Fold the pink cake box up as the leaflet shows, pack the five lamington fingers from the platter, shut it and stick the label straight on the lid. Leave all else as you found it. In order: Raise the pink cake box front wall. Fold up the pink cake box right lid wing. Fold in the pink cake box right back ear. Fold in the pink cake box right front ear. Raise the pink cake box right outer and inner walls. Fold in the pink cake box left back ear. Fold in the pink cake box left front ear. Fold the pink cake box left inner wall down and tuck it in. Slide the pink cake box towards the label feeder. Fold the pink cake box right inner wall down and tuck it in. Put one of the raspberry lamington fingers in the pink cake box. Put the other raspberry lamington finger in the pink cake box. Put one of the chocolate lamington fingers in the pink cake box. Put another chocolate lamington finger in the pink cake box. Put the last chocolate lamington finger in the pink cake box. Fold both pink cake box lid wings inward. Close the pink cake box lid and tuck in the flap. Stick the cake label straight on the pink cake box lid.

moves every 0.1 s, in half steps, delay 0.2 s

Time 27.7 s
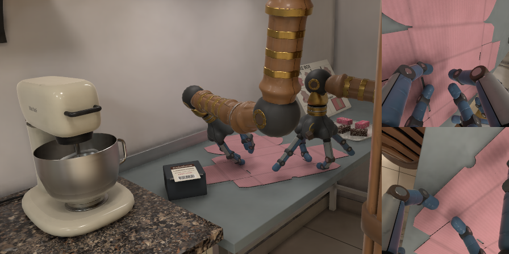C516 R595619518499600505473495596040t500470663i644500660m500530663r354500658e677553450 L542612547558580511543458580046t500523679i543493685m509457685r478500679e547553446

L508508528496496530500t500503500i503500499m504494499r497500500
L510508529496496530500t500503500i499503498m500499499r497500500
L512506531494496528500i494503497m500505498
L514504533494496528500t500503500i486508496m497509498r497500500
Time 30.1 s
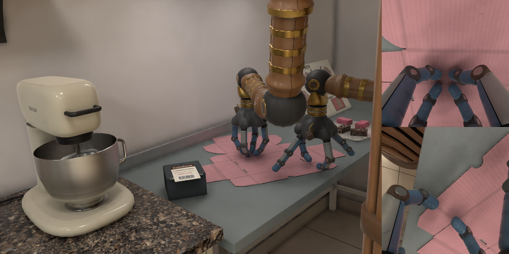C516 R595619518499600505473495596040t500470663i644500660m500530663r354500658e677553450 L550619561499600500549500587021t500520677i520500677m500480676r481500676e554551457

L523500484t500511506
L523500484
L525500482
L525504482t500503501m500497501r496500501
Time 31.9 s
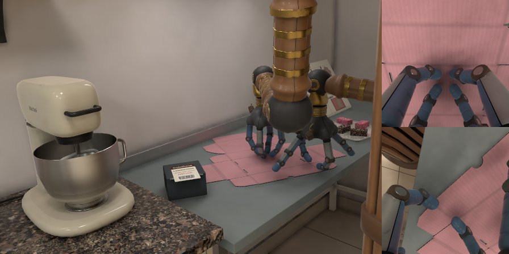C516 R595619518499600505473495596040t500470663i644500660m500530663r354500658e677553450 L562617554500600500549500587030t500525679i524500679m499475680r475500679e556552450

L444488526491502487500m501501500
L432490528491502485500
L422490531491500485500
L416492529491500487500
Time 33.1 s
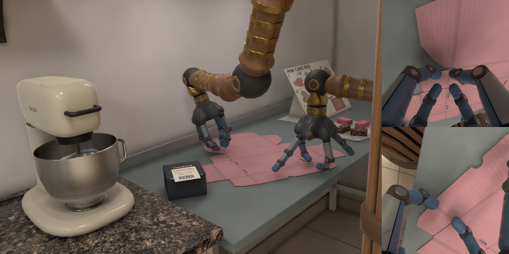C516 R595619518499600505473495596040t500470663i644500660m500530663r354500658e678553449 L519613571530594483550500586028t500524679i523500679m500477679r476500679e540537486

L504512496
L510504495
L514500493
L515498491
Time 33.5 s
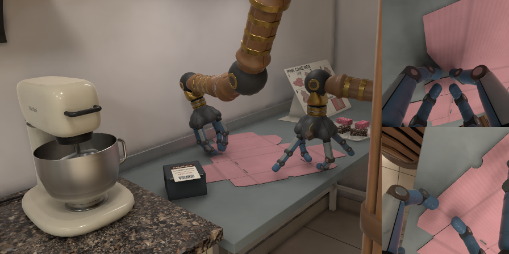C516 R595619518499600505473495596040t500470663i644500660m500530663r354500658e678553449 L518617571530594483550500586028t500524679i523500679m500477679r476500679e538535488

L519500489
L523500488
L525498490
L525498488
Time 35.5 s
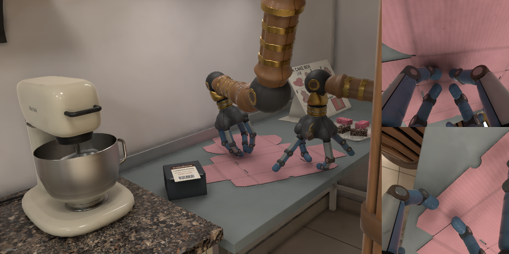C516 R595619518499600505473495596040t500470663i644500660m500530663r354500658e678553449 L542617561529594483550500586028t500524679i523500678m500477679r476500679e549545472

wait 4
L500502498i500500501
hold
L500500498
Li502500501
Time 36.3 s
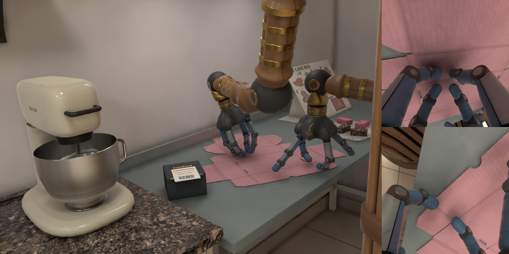C516 R595619518499600505473495596040t500470663i644500660m500530663r354500658e678553449 L543617561529594483550500586028t500524679i523500678m500477679r476500679e550545472

hold
L502498498t500502499i505500501m500497500r498500499
L502488498t500508499i512500501m500492500r492500499
L500480500t500502500i508500501m500498500r498500500
L496480502t500506500i507500500m500494500r494500500
L492484506502500502500t500508501i508500500m500491501r491500501
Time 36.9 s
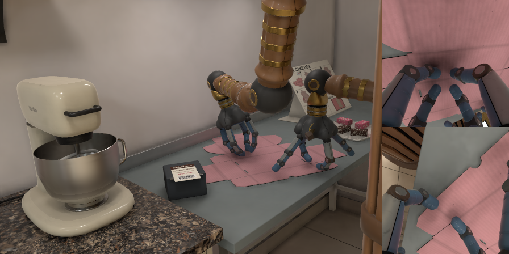C516 R595619518499600505473495596040t500470663i644500660m500530663r354500658e678553449 L543616561529594483550500586036t500528678i528500679m500473678r473500678e550545472

L487484511506502504500t500515500i512500500m500485500r485500500
L481482513508502505500t500517500i516500500m500482500r482500500
L477484514508502507500t500518500i518500500m500481500r481500500
L477484514508504507500t500518500i519500500m500481500r481500500
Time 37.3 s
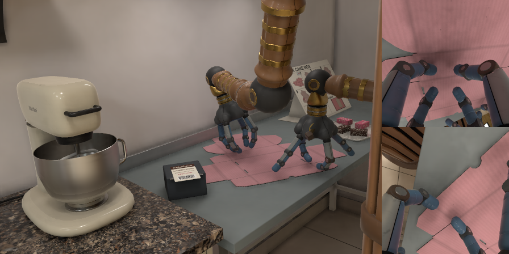C516 R595619518499600505473495596040t500470663i644500660m500530663r354500658e678553449 L541612563527595486551498586057t500539679i539500679m500462679r462500679e549545472

L479486511508504505500t500518500i519500500m500481500r481500500
L479488511508502507500t500518500i519500500m500481500r481500500
L477492510508502507500t500518500i519500500m500481500r481500500
L477494512510502507500t500518500i519500500m500481500r481500500
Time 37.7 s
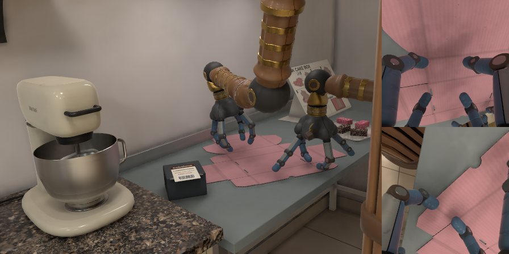C516 R595619518499600505473495596040t500470663i644500660m500530663r354500658e678553449 L536609566522597491553495585102t500562679i560500679m500440679r440500679e549545472

L479496511510502507500t500517500i519500500m500481500r481500500
L479496509508502507500t500518500i519500500m500481500r481500500
L479498509508502505500t500517500i518500500m500481500r482500500
L479498509508502505500t500516500i518500500m500482500r482500500
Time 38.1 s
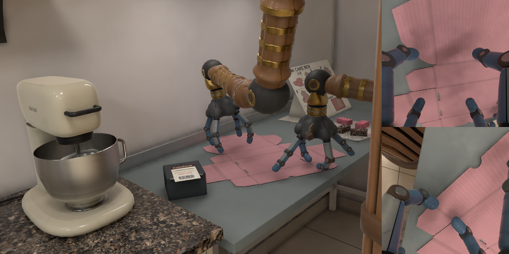C516 R595619518499600505473495596040t500470663i644500660m500530663r354500658e678553449 L530608569517599498555492583148t500584679i583500680m500417679r417500679e548545471

L478504507506502506500t500516500i518500499m500482499r482500499
L482510503t500509500i512500499
L486512503t500506500
L488512503t500505499m500499500
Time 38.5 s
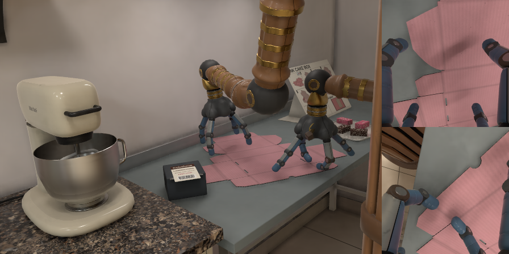C516 R595619518499600505473495596040t500470663i644500660m500530663r354500658e678553449 L525609572513599502556491582193t500606679i607500679m500393679r393500679e547546471

L494516500t500502499
L498518500
L500518500t500499500
L502516500
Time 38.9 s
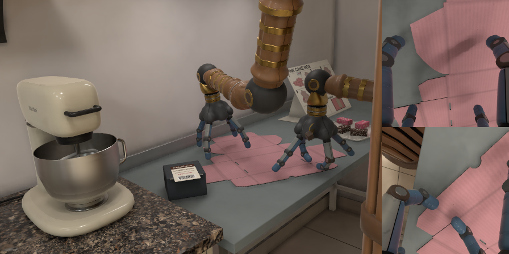C516 R595619518499600505473495596040t500470663i644500660m500530663r354500658e678553449 L523613572513599502556491582195t500610679i610500679m500390678r390500678e547545472

L502512500
L502510500
hold
hold
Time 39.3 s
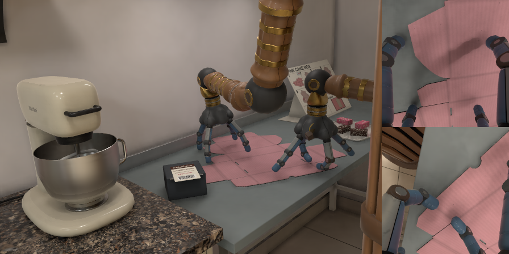C516 R595619518499600505473495596040t500470663i644500660m500530663r354500658e678553449 L523616573513599502556491582195t500610679i610500679m500390679r390500678e546545472

hold
L504500496
L506502494
L508502494
L512500493
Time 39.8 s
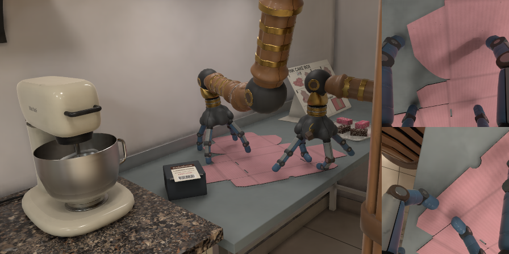C516 R595619518499600505473495596040t500470663i644500660m500530663r354500658e678553449 L523617573513599502556491582195t500610679i610500679m500390679r390500678e547545472

L515500491
L519500491
L521500489m499500501
L523500488
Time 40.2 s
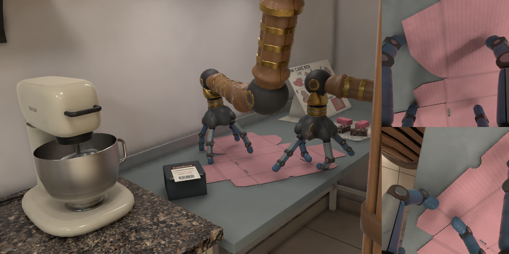C516 R595619518499600505473495596040t500470663i644500660m500530663r354500658e678553449 L526617572513599502556491582195t500610679i611500678m501390678r390500678e547546470

L525500488i498500501
L525500488
L523500488m498502500
L521502489
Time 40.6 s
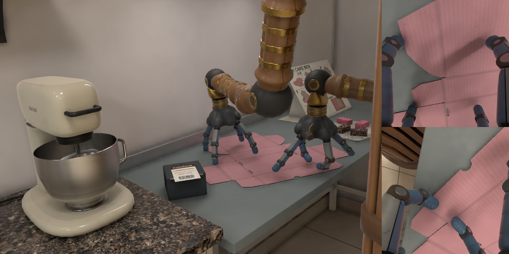C516 R595619518499600505473495596040t500470663i644500660m500530663r354500658e678553449 L530617570512599502556491582195t500610679i611500678m501389679r390500678e549547467

L523502490
L525500490m498501500
L525502488
L525502488i497501501
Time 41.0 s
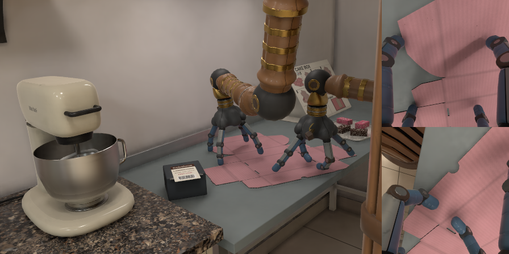C516 R595619518499600505473495596040t500470663i644500660m500530663r354500658e677553449 L535617568512599502557491582195t500610679i611500679m500390679r390500678e550548464

L525502488
L523502490
L521502491
L519502491
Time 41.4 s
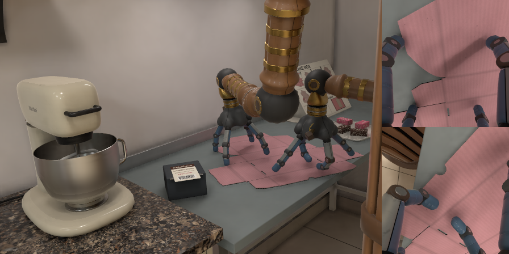C516 R595619518499600505473495596040t500470663i644500660m500530663r354500658e677553449 L540617566512599502557491582195t500610679i610500679m500390679r390500678e551549461

L517502491
L514502493
Li496501501m498501501
hold
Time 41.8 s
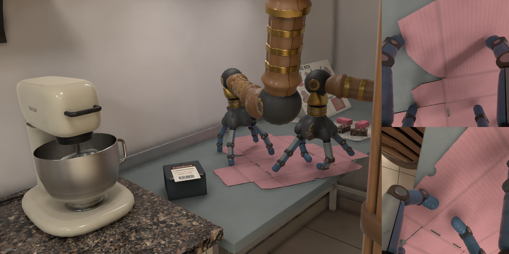C516 R595619518499600505473495596040t500470663i644500660m500530663r354500658e677553450 L544617564512599502557491582195t500610679i610500679m500390679r390500678e552550459

Lm499501501
Li496500502
R502498498 L502500498t500497500i494500501m500504500r504500500
R510494495504500502500 L500490500t500491500i490500500m500509500r509500500
R522490495508498503500 L498480502t500488500i488500500m500512500r513500500
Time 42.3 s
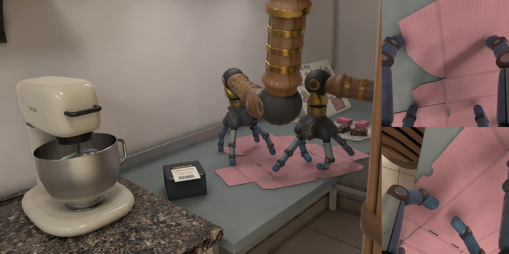C516 R595619518499600505473495596040t500470663i644500660m500530663r354500658e677553450 L545617564512599502557492582195t500610679i610500678m500390679r390500678e552550459

R531490490510498507500 L502478500t500489500i489500500m500511500r512500500
R539490485515498509500 L512482495500498502500t500492500i489500500m500511500r512500500
R547494479517498513500 L520486493498496506500t500495500i488500500m500511500r512500500
R552500471517500515500e578462429 L523486490499494508500t500495500i489500500m500511500r512500500
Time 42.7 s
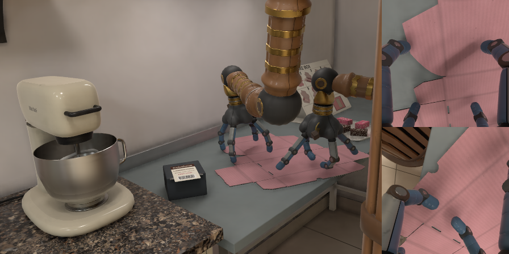C516 R599617517496599510473490596040t500470663i644500660m500530663r354500658e682551444 L545614564513599502556491582176t500598679i597500679m500402679r403500679e552550459

R554504468517500517500 L527486490499492508500t500494500i489500500m500511500r512500500
R550506469517498519500 L529490488497492508500t500492500i488500500m500511500r512500500
R542510473519498519500 L529496488498496506500t500492500i488500500m500511500r512500500
R531514476519500519500 L531502490498498504500t500491500i488500500m500511500r512500500
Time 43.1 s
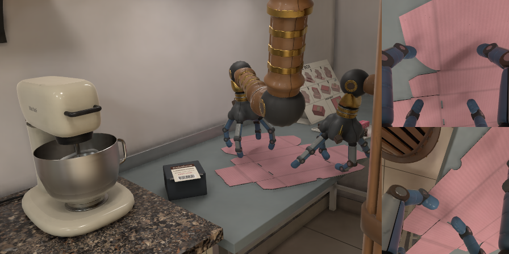C516 R609617512485597521474475593040t500470663i644500660m500530663r354500658e698543429 L549611562507600502553494585156t500590679i584500679m500415679r417500679e554551458

R519524483517500517500 L533506490498496504500t500491500i488500500m500511500r512500500
R509530491517500513500 L533506490500496504500t500491500i488500500m500512500r512500500
R502528502 L531508490500498504500t500491500i488500500m500512500r512500500
R498522506 L528510492498498504500t500491500i488500500m500512500r512500500
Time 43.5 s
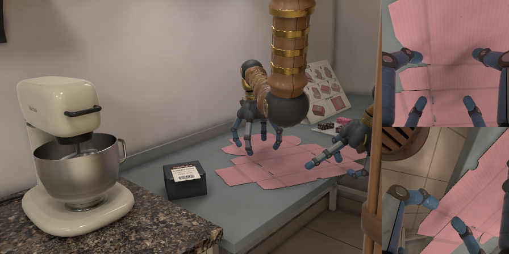C516 R616620508472590533478460589040t500470663i644500660m500530663r354500657e711532417 L556612560503600500550498587132t500580679i570500679m500428679r431500679e555551456

R495512514 L520510493t500489500i488500500m500512500r512500500
R493506516 L514510493t500488500i488500500m500513500r512500500
R493500516 L508514495500500500500t500488500i488500500m500513500r512500500
R497500512 L502520496t500488500i488500500m500513500r512500500
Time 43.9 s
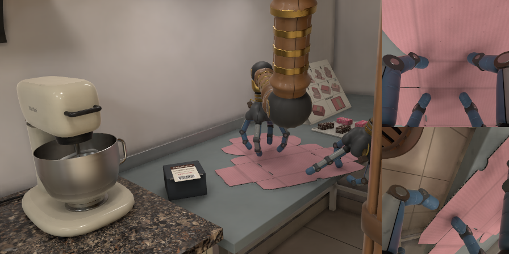C516 R616625510470588537479456587040t500470663i644500660m500530663r354500657e711532417 L562614559500600500549500587106t500568679i556500679m500442679r445500679e557551455

R497498510 L500520498t500488500i487500500m500513500r512500500
R497498508 L500516498t500488500i487500500m500513500r512500500
Lt500488500i487500500m500513500r512500500
L500506496t500488500i487500500m501513500r512500500
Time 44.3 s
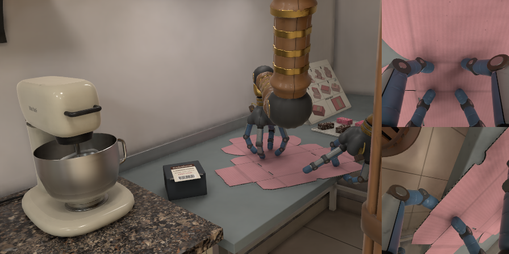C516 R615625514470588537479456587040t500470663i644500660m500530663r354500657e710534419 L563618559500600499549501587076t500553679i542500679m500457679r459500679e557551455

Lt500488500i492500500m501513500r507500500
Lt500488500i494500499m500507499r506500500
Lt500488500i496500500m500506500r504500500
Lt500496498i493500497m500508496r507500497
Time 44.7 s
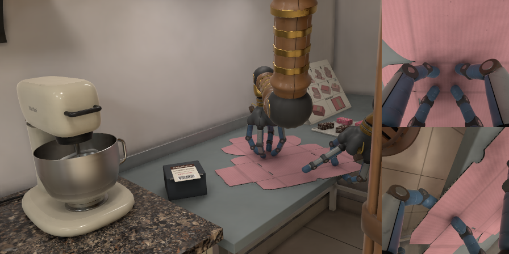C516 R615625514470588537479456587040t500470663i644500660m500530663r354500657e709535420 L563618558499600499549501587048t500538679i528500679m500470680r472500679e557551455

R500496496 Lt500489494i480500490m500521490r520500490
R502496494 Lt500481489i470500482m500530482r529500482
Lt500480490i472500483m500528483r527500483
Lt500488494i483499489m500518489r517499489
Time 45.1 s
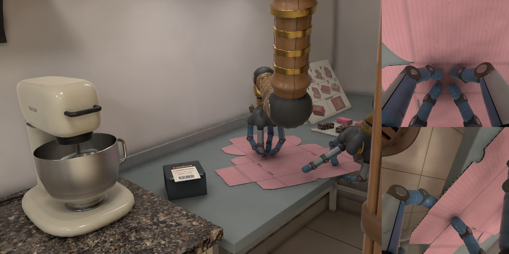C516 R615625514470588537479456587040t500470663i644500660m500530663r354500657e709535420 L563619559500600500549500587027t500527677i519500676m500481676r481500676e557551455

Lt500512508i516498509m500486508r485498509
Lt500512507i514498508m500488507r487498508
L500502498t500503502i503498502m500499501r498498502
L500506498t500503503i508499503m500493503r492499503
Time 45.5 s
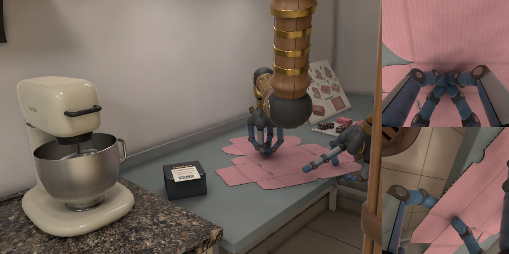C516 R615625514470588537479456587040t500470663i644500660m500530663r354500657e709534419 L563619558500600500549500587008t500517673i509502671m500490672r491502672e557551455

L498510498t500502503m500493502r493499502
L498512496t500503504m500492503r492500503
Re511502509 L498514494t500505504i506500503m500493503r493500503
Re523502523 Lt500506504i506500503m500494503r494500503
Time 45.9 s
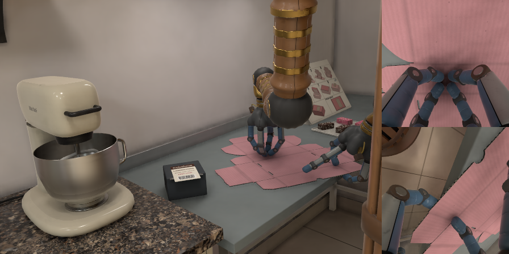C516 R615625514470588537479456587040t500470663i644500660m500530663r354500657e709534419 L564619559500600500549500587019t500521676i519500677m500482677r482500677e557551455

Re530502532 Lt500507504i507500503m500493503r493500503
Re530502534 Lt500508504i507500503m500493503r493500503
Re530500536 Lt500509504i507500503m500492503r492500503
Re528500536 Lt500510505i508500504m500492504
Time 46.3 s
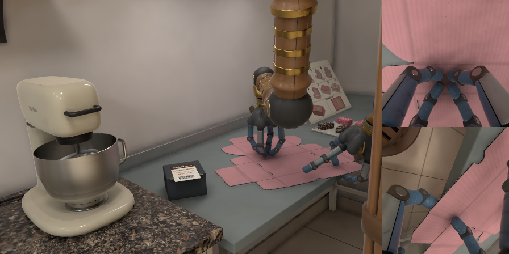C516 R615625514470588537479456587040t500470663i644500660m500530663r354500657e713535424 L564619559500600501549499587021t500520677i521500677m500479677r479500677e557551455

Re528500538 Lm500492504r492500504
Re526500538 Lt500511505i508500504m500492504
Re526500538 Lt500511505i508500504m500492504r493500504
Re525500541 Lt500512505i509499504m500492504
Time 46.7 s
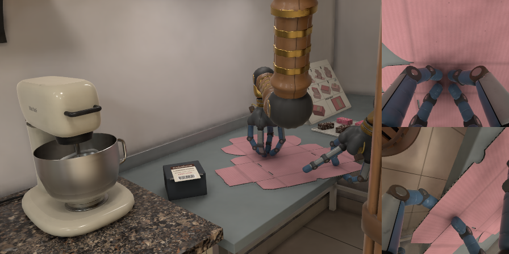C516 R615625514470588537479456587040t500470663i644500660m500530663r354500657e719535432 L564619559500600500549499587023t500520678i522500678m500478678r477500678e557551455

Re525498541 Lm500492504
Re523498543 Lt500512504r492500503
Re521498543 Lt500512504m500492503r492500503
Re521498543
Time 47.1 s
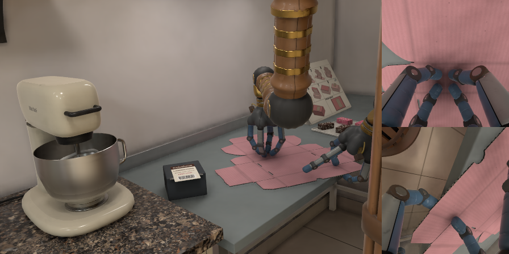C516 R615625514470588537479456587040t500470663i644500660m500530663r354500657e725535441 L564618559500600500549500587025t500522679i523500679m500477679r477500679e557551455

Re519496543 Lm500491503
Re517496545 Li509500503
Re517496545
Re515496547 Lm500492504
